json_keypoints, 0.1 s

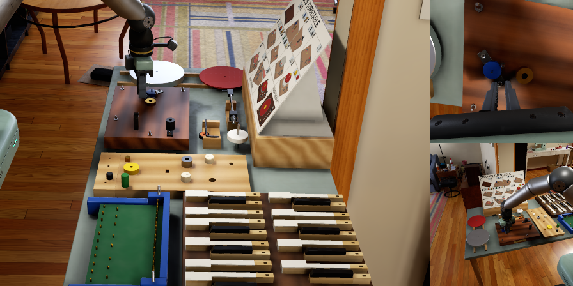R 432 417 826, -1 0 -100, 24 -97 0, 12. Base. Camera 543 -1274 1673, 5 86 -51, 100 -4 5
{"arm": {"points": [432.7, 416.6, 946.2, 428.1, 432.6, 826.3, 435.8, 401.1, 826.1]}, "base": [0.0, 0.0, 0.000]}

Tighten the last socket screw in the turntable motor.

{"arm": {"points": [433.5, 414.8, 946.2, 418.4, 429.8, 826.3, 447.0, 399.5, 826.2]}, "base": [0.0, 0.1, 0.000]}
